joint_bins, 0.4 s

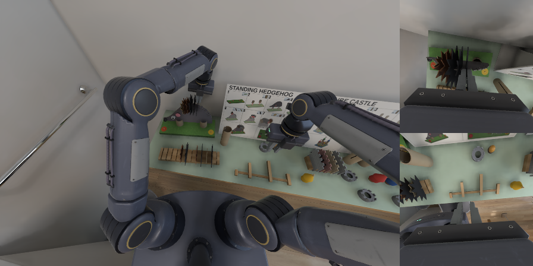R joints -20 -12 -18 119 -24 75 21, 293 -284 226, 0 1 -100, -19 -98 0, 16. L joints -32 50 -2 57 -27 80 30, 576 5 226, 16 12 -98, -8 -99 -14, 2. Torso joints 479. Base. Head 0 54. Camera 45 -1 682, 58 0 -81, 0 -100 0

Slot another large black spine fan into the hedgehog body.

128 128 128 128 128 128 128 38 128 128 128 128 128 128 128 39 128 128 128 128 128 128
